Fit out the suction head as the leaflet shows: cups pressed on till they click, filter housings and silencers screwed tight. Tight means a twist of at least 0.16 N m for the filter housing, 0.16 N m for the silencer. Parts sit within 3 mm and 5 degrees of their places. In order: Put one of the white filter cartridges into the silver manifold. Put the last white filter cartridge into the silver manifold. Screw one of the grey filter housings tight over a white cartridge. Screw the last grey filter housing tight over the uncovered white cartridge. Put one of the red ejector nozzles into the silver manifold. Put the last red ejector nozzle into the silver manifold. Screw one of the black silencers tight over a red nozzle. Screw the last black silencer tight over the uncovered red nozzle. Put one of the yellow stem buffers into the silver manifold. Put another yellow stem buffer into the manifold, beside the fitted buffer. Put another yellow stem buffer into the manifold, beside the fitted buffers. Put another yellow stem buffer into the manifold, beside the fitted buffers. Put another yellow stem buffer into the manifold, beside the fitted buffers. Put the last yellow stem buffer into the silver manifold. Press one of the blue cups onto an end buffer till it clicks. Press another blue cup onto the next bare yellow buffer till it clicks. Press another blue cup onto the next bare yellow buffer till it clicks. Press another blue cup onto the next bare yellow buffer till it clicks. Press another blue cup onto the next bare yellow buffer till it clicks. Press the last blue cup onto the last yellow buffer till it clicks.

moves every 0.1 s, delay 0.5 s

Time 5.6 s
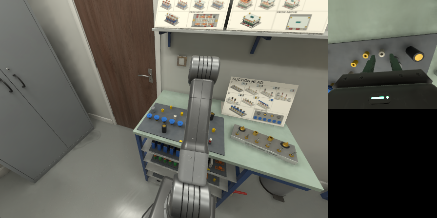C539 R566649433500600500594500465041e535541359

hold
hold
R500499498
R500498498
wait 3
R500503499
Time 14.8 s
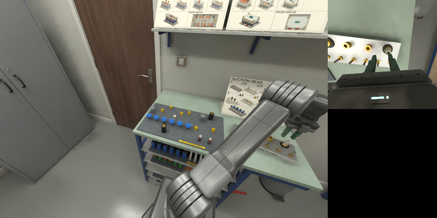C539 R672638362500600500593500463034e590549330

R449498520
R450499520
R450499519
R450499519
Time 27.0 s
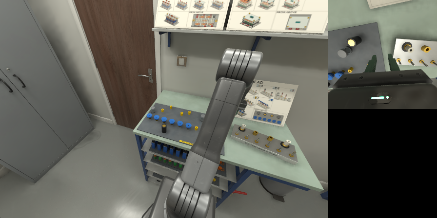C539 R609636402500600500591500459034e552532342

R472514512500501500500
R482516507
R492514503
R498509500
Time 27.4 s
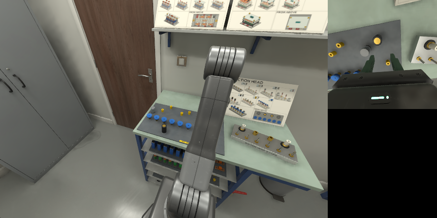C539 R586637412500600500591500458055e543531345

R500504499
hold
hold
hold
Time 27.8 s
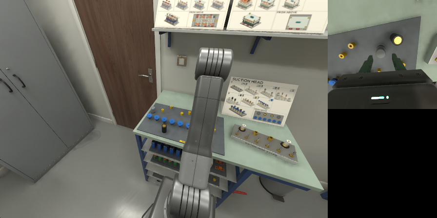C539 R573643418500600499590499457056e538533350

hold
R501499498
hold
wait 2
R500504499
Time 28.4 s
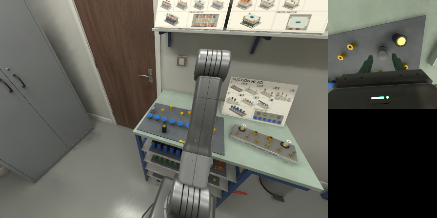C539 R573646419500600500590500457056e538534351

R499510499
R499518499
R499521499
R500518499
R500511499
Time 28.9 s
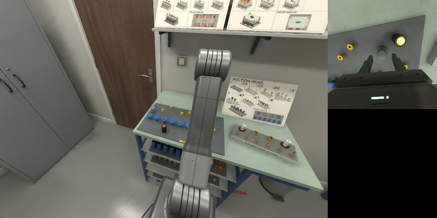C539 R573645418500600500590500457056e538534351

R500505499
hold
hold
R500499499501500500470
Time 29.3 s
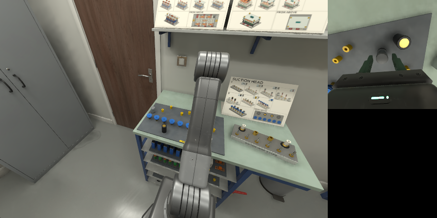C539 R573653418500600499590500457056e539537354

hold
R500499499500500500500
hold
hold
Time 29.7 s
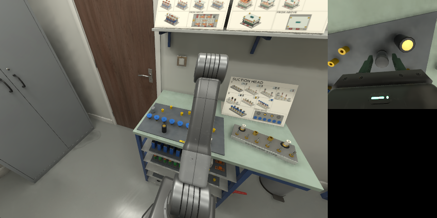C539 R573656418500600500590500457056e539538355

hold
hold
hold
R500493499
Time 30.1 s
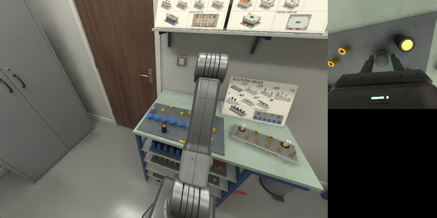C539 R573656418500600500590500457039e539538355

R501484498
R507472495
R514463491500501500500
R524462485
R533467480500501500500
R540475477
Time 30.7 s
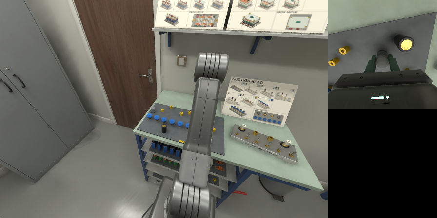C539 R573654418500600500590500457034e539538355

R544483476500501500500
R545489475
R546493474499501499500
R546496473500501499500
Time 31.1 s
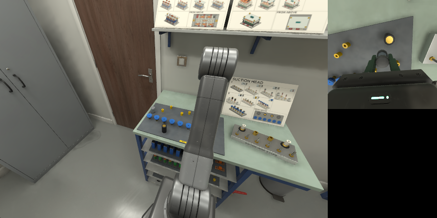C539 R581639414500600500590500456034e540532347

R545498473500501500500
R546499474500501500500
R546499474
R546499474500501499500
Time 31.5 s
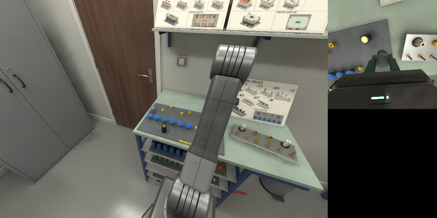C539 R598633405499600500589501455034e548529340

R545499473500502499500
R545499474
R545499474
R546500474500501500500
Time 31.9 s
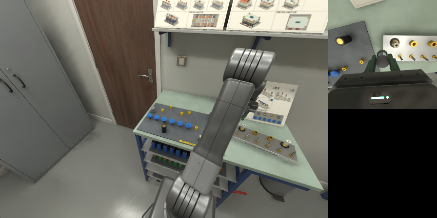C539 R621632392499600500589501453034e558531337

R546500474
R545501474499501499500
R544501474499501499500
R542503475500501499500
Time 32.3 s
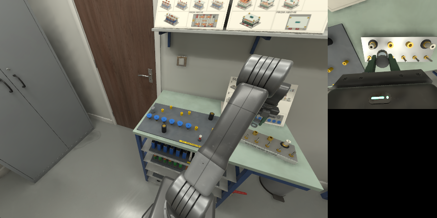C539 R641632381500600500588500452034e569535334

R540504477
R532506481500501500500
R522508486
R511508492
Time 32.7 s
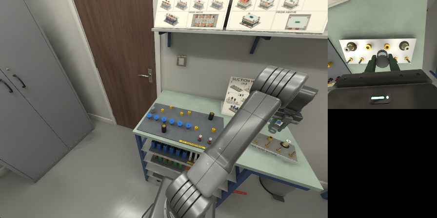C539 R661633370500600500587500451034e581542332

R503507498
R500504499
hold
hold
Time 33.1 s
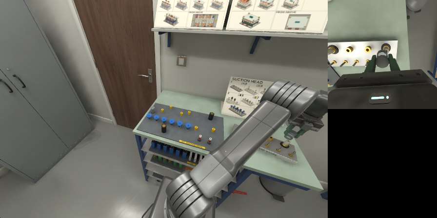C539 R677635361499600500586501449034e593552329

hold
hold
R498499500
R497498500
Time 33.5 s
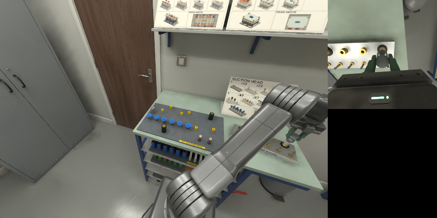C539 R680638359500600500586500450034e595555329

R497498500
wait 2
R499503500
R499508500
R499514500
R499516500
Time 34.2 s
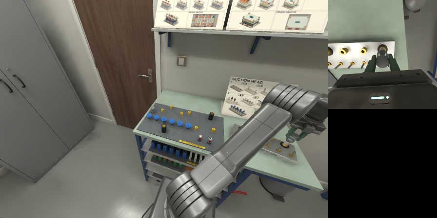C539 R679638360500600500586500449034e595554329

R499513500
R498509499
R498504499
hold
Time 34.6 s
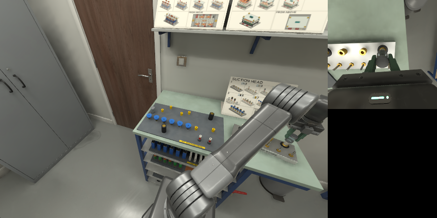C539 R679641360499600500586500449034e596555330

hold
hold
hold
R500500499
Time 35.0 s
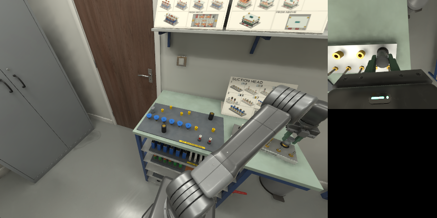C539 R679646360499600500586500449034e597557330

R500502499
R499503499
R499503499
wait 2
R499501499500514500500
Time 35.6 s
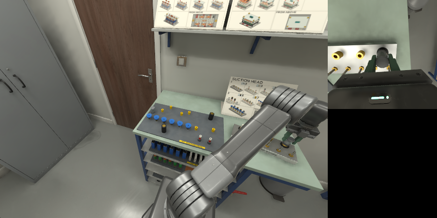C539 R679646360500600500586500449034e597557330

R499501499500529500500
R499500499500541500500
R499500499500551500500
R499500499500555499500
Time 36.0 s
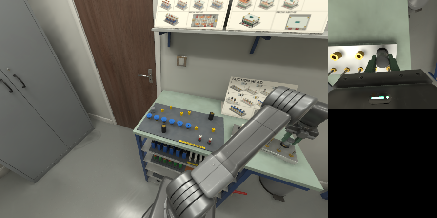C539 R680648360500600500586500449034e597558330

R499500499500555499500
R499500499500556500500
R499500499500556500500
R499500499500555500500
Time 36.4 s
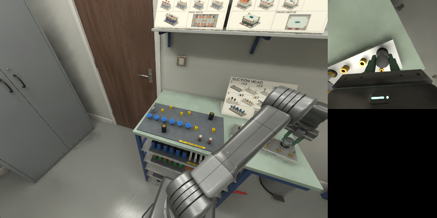C539 R680648360500600500554500416034e597558330

R499500500500555500500
R499500500500555500500
R499500500500555500500
R499500500500555500500
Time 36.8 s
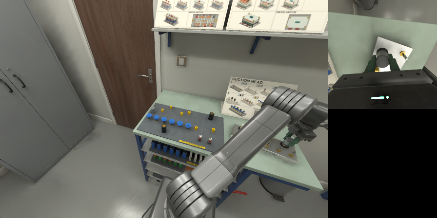C539 R680648360500600500473500404034e597558330

R499500500500555500500
R499500500500556500500
R499500500500554500500
R499500500500545500500
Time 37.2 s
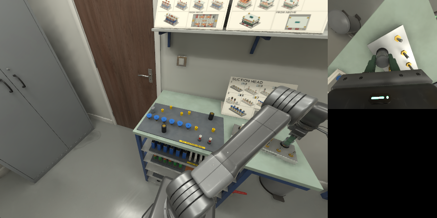C539 R680648360500600500411500455034e598558330

R499500500500534500514
R499500500500519500512
R499500500500507500500
hold
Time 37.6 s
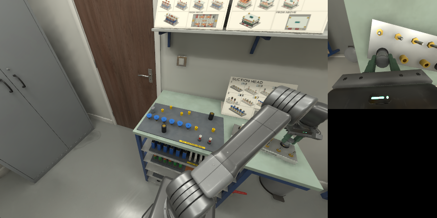C539 R680648360500600500407500536034e597558330

hold
hold
hold
R499498499
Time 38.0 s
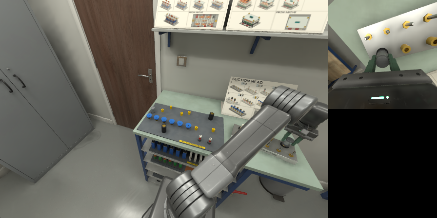C539 R680648360500600500430500571034e597558330

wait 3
R499499500500489500500
R499499499500476500500
R498499499500463500500
R499499499500452500500
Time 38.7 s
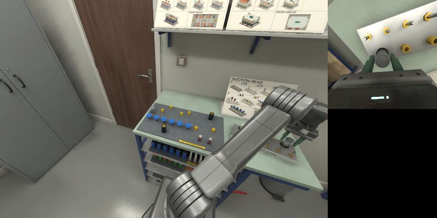C539 R680648359500600500430500572046e597558330

R499499500500447500500
R499499500500445500500
R499498500500445500500
R499499499500446500500
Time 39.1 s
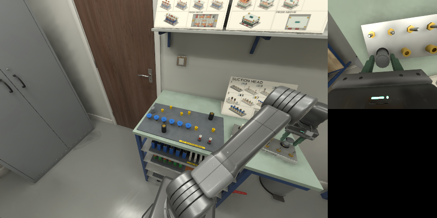C539 R680648359500600500415500552046e597558330

R499499499501446500500
R499499499501445500500
R499498500500445500500
R498499500500446500500
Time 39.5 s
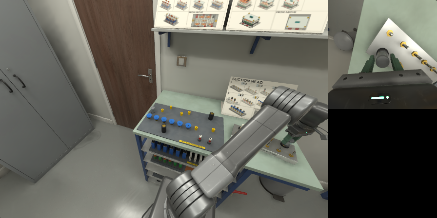C539 R680648360500600500403500475046e597558330

R498499500500446500500
R499499499500445500500
R499499499500445500500
R499499500500446500500
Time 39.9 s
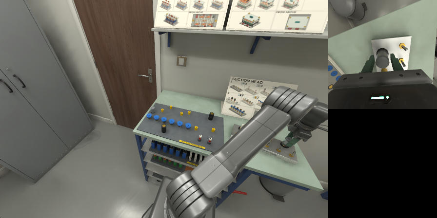C539 R680648359500600500453500412046e597558330

R499499500500446499500
R498499500500445500500
R498498499500445500500
R499499499500446500500
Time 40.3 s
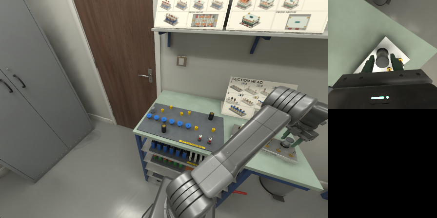C539 R680648360500600500523500403046e597558330

R499499499500446500500
R499499500500445500500
R498499500501445500500
R498499499501446500500
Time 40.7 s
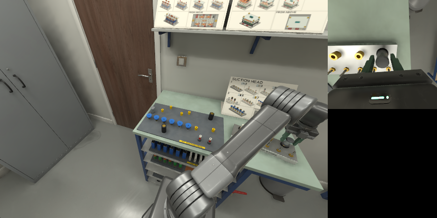C539 R680648360500600500592500460046e597558330

R499498499500446499500
R499498499500445499500
R498499500500445500500
R499499499500448500500
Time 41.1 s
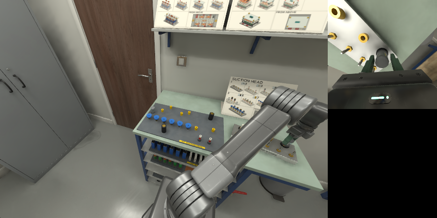C539 R680648360500600500591500541046e597558330

R499499499500458500500
R499499499500470500500
R499499500500484500500
hold
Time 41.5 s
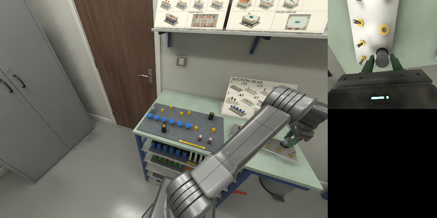C539 R680648360500600500532500595046e597558330

hold
R498499499500501500479
hold
hold
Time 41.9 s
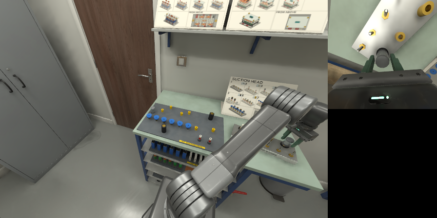C539 R680648360500600500476500597046e597558330

hold
hold
hold
hold
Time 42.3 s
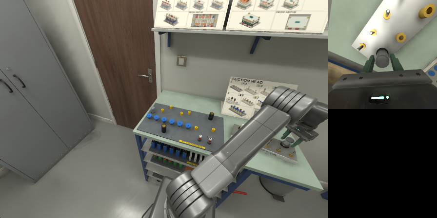C539 R679648360499600500475500597046e597558330

hold
R499499500500510499500
R499499500500523499500
R499499500500538500500
R499499500500549500500
R499499500500553499500
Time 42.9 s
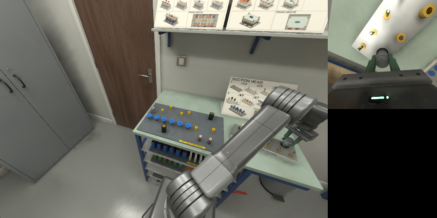C539 R679648360499600500475500597034e597558330

R499499500500554499500
R499499500500555500500
R499499500500555500500
R499499500500554500500
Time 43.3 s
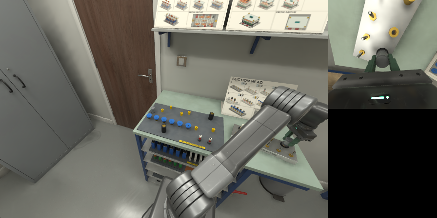C539 R679648360499600500518500598034e597558330

R499499500500554500500
R499499500500555500500
R499499500500555500500
R499499500500554500500
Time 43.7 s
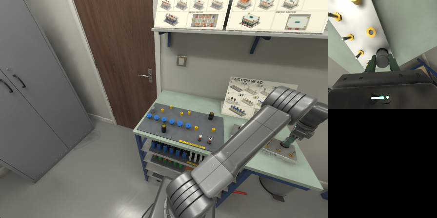C539 R680648360500600500584500554034e597558330

R499499499500554500500
R499499499500555500500
R499499499500555500500
R499499500500555500500
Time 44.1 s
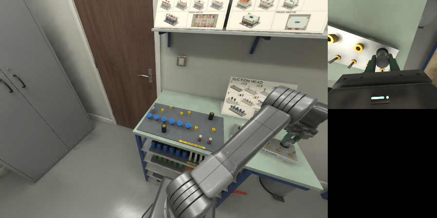C539 R680648360500600500597500474034e597558330

R499499500500555500500
R499499500500554500500
R499499499500554500500
R499499499500555500500
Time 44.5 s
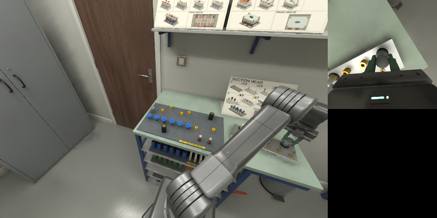C539 R680648360500600500547500412034e597558330

R499499499500555500500
R499499500500554500500
R499499500500554500500
R499499500500555500500
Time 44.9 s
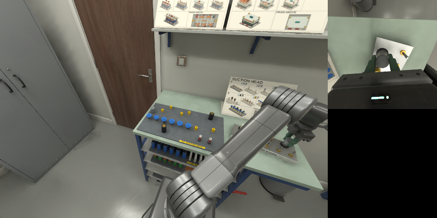C539 R680649360500600500477500403034e597558330

R499499500500555500500
R499499500500555500500
R499498500500553500500
R499498500500542500500
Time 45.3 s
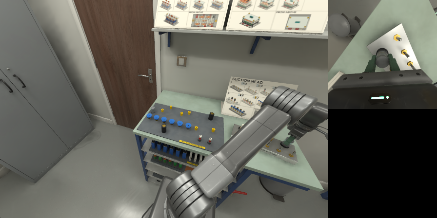C539 R680649360500600500408500460034e597558330

R499498500500529500514
R499498500500516500512
hold
hold
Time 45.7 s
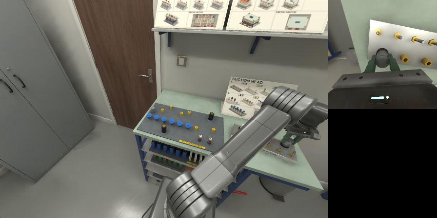C539 R680649360500600500409500541034e597558330

hold
hold
hold
hold
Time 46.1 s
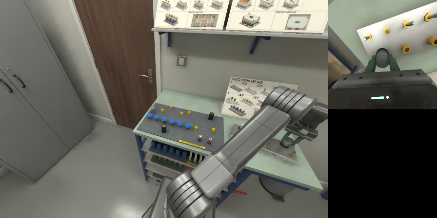C539 R680649360500600500430500572045e597558330

R499499499501489500500
R499499499501476500500
R499499499500463499500
R499499499500452499500
R498499499500447500500
R498499499500445500500
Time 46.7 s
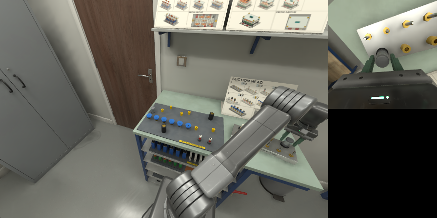C539 R680648360500600500430500571046e597558330

R499499500500445500500
R499499500500446500500
R499499499500446500500
R499499499500445500500
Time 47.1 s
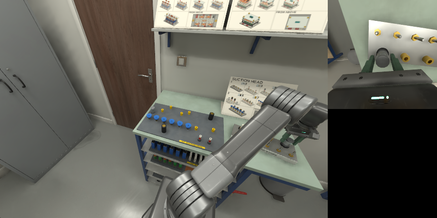C539 R680649360500600500403500526046e597558330

R499498500500445500500
R499499500500446500500
R498499500500446500500
R498499499500445500500
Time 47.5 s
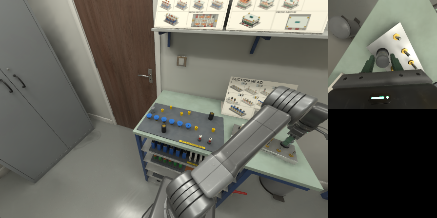C539 R680649360500600500410500456046e597558330

R499498499500445500500
R499499499500446500500
R499499500500446500500
R499499500500445500500
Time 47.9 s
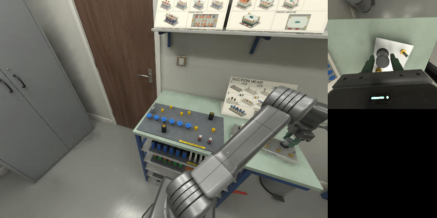C539 R680649360500600500482500402046e597558330

R499499500500445499500
R498499499500446499500
R498498499500446500500
R499499500500445500500
